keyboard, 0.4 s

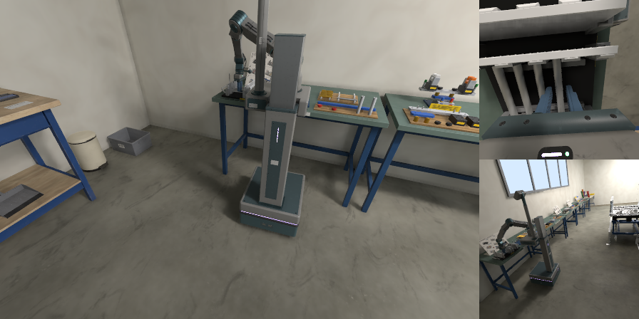R 1 513 1743, 0 100 0, -40 0 -92, 27. Base. Camera 569, 0 57 82, 100 0 0

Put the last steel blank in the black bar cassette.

> d6 r90 s2
